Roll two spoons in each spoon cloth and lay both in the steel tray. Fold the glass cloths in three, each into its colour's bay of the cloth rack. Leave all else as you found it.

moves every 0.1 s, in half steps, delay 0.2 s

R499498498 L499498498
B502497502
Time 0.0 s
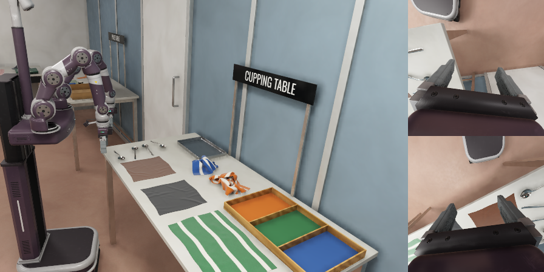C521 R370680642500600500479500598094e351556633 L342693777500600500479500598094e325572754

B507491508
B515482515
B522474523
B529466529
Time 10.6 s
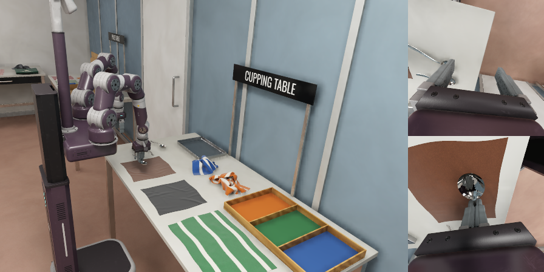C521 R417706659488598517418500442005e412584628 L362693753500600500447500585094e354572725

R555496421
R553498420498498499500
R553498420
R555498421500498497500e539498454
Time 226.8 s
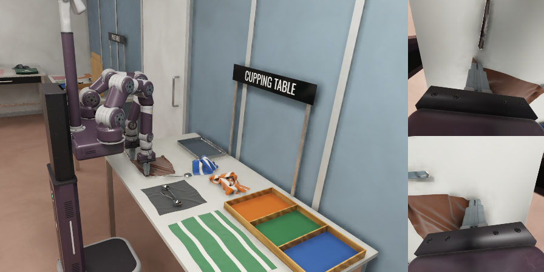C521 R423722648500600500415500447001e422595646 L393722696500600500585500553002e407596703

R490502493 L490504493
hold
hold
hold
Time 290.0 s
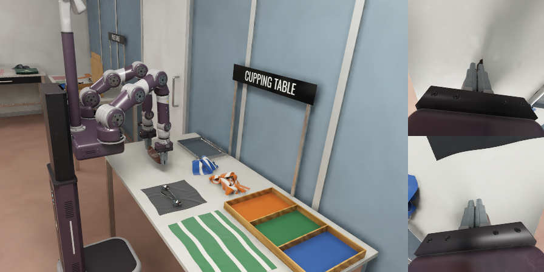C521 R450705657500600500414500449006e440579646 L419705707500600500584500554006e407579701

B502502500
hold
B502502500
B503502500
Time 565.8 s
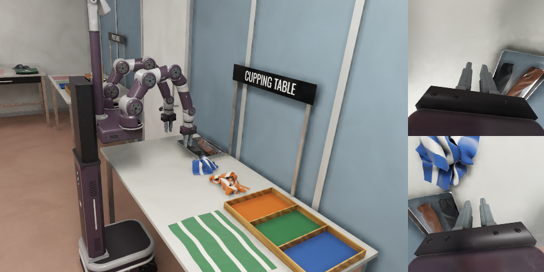C521 R482694699500600500414500448021e456575680 L446694759500600500586500552021e412576745

R479492464 L452490518
R476490457 L439490522
R476490460 L442492518
R479492467 L453492516
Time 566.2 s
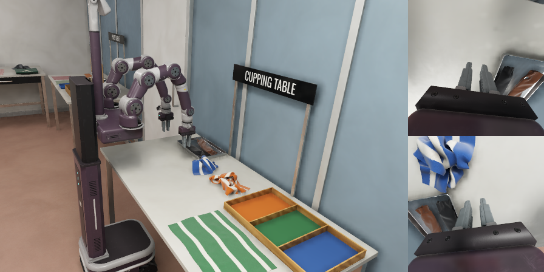C521 R479693693500600500415500448021e454571676 L438692762501600500586500552021e407573748

R485494475 L463494511
R491496482 L474496506
L486496503
R497498498
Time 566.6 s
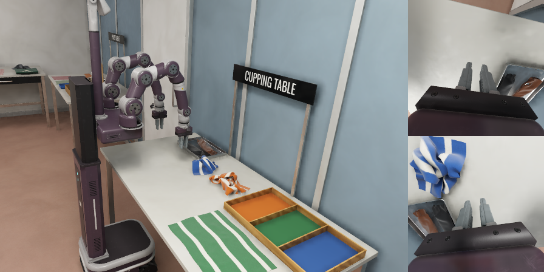C521 R475691687500600500414500448021e453569672 L428691765501600500586500552021e402570750

hold
R498498499
hold
B498495500
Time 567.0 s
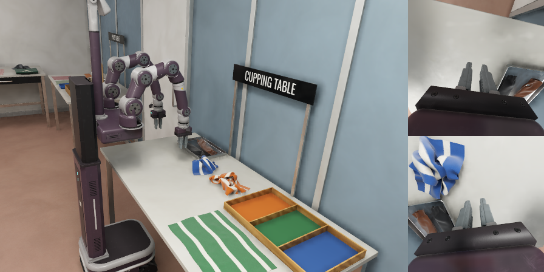C521 R475691686500600500414500448021e453569672 L427691765500600500586500552021e402570750

B494485500
B489474500
B485465500
B482456500
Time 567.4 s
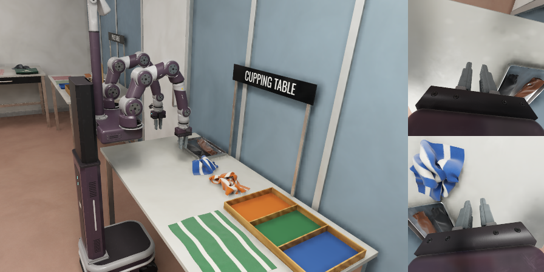C521 R476691681500600499414499448021e454569666 L428691760500600499586500552021e403570743

B479450501
B477445501
B475442500
B475441500
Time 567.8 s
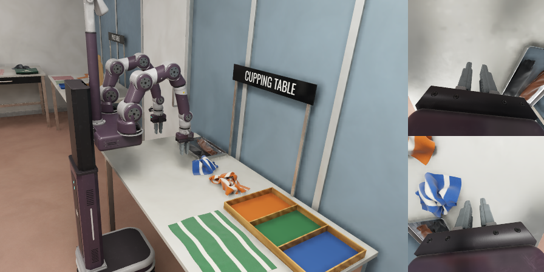C521 R479691657500600499415500448021e458569643 L431691735500600500585500552021e406570720

B476442500
B477444500
B478449501
B481456501
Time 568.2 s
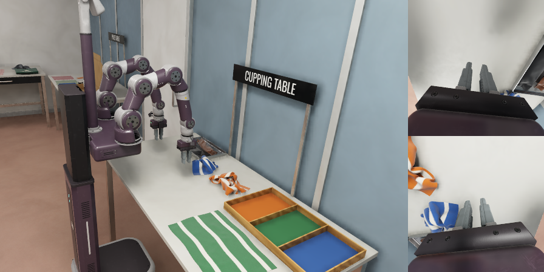C521 R484691625500600500415500448021e462569615 L436691704500600500585500552021e411570692

B485464500
B489474500
B494484500
hold
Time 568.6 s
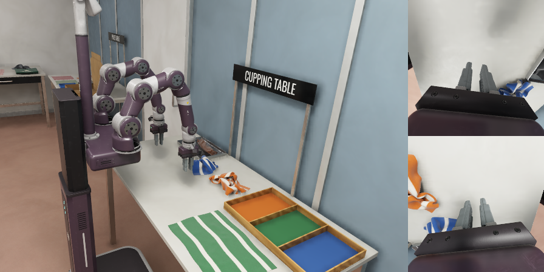C521 R486691611500600500415500448021e464569598 L438691689500600500585500552021e413570675

hold
hold
hold
hold
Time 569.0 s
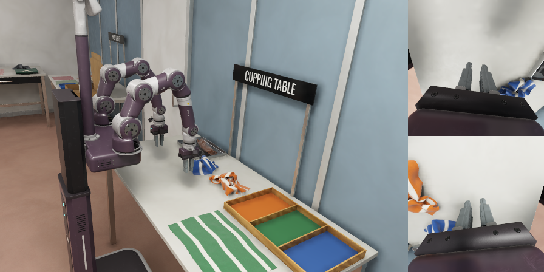C521 R487691610500600499415500448021e465569596 L439691689500600500585500552021e414570673

hold
hold
hold
hold
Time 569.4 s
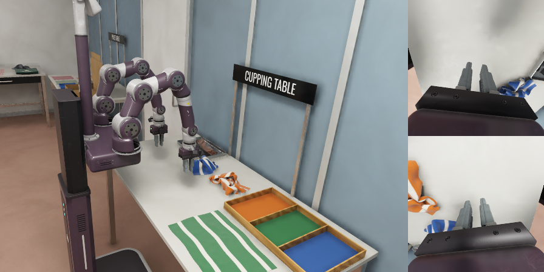C521 R487691610500600500415500448021e465569596 L438691688500600500585500552021e414570673

hold
hold
hold
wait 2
L509502494500494500500
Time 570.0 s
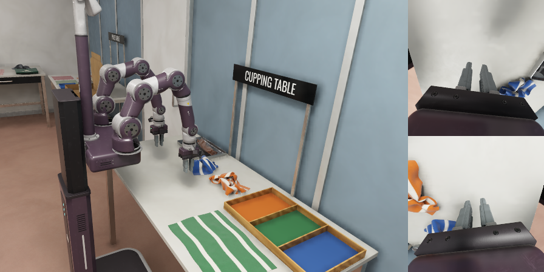C521 R487691610500600500415500448021e465569596 L438691688500600500585500552021e414570673

L522506489500486500500
L537510484500476500500
L546514478500470500500
L550514476500468500500
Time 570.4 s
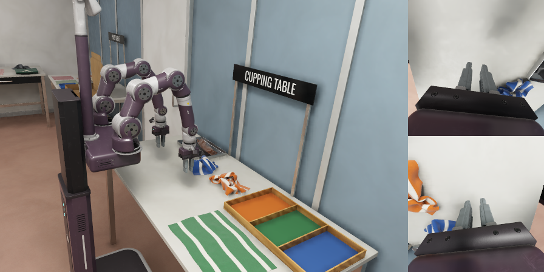C521 R487691610500600500415500448021e465569596 L444692687500600500579500561021e417572672

L552514477500468500500
L552514477499470497500
L551514475499470497500
L553512476500468500500
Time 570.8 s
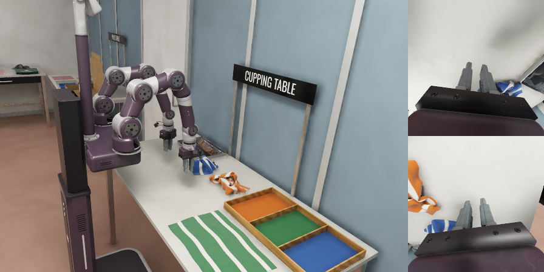C521 R487691610500600500415500448021e465569596 L455696682500600500562500578021e424578669

L553514476500468500500
L552514477499468497500
L551514479499468497500
L552514477498468499500
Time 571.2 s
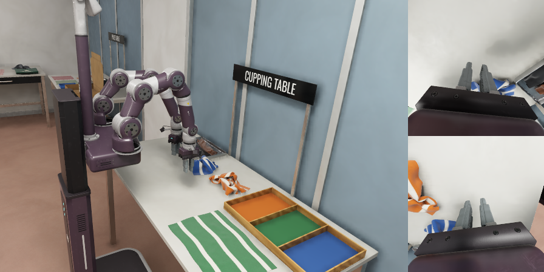C521 R487691610500600500415500448021e465569596 L468699677499600500541500591021e431584665

L553514476500468500500
L549516478501470498500
L545516480499470497500
L538514483499470497500
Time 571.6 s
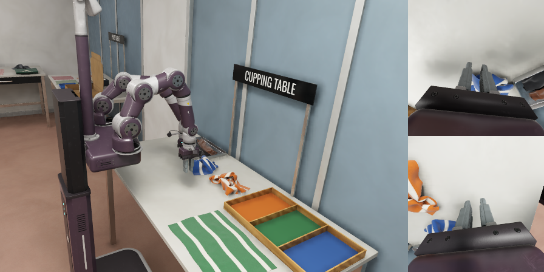C521 R487691610500600500415500448021e465569596 L480703672499600500517500598021e437592662

L536516483499470497500
L542526481500476500500
L552536477500482500500
L547538477499486497500
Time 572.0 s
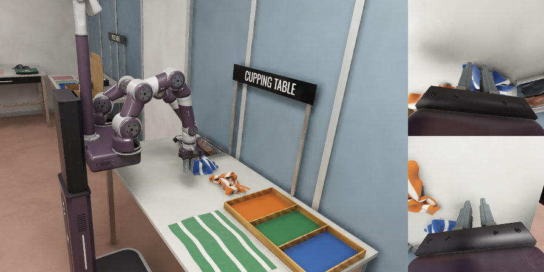C521 R487691610500600500415500448021e465569596 L489708668499600500496500600021e442600659

L537534482499488497500
L523526487499490497500
L515520493499494497500
L507510497
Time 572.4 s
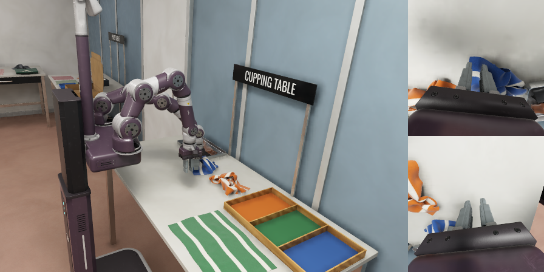C521 R487691610500600500415500448021e465569596 L498716664499600500485500599021e446613657

hold
L500496500
hold
hold
hold
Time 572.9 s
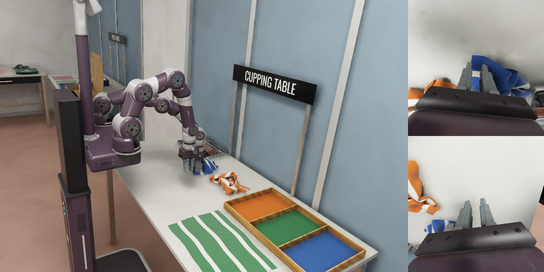C521 R487691610500600500415500448021e465569596 L499717663500600500485500599021e446615657

L496506502
L493512503
L493514503
L492514502
L493514500
